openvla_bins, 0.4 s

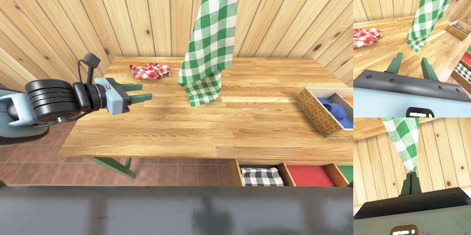R 108 -369 182, -2 -42 91, -100 2 -1, 2. L -110 -85 389, 68 -25 69, 66 61 -43, 50. Base. Head 0 55. Camera 1251, 0 -57 -82

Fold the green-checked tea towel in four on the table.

128 128 128 128 128 128 0 128 128 128 128 128 128 116 128 128 128 128 128
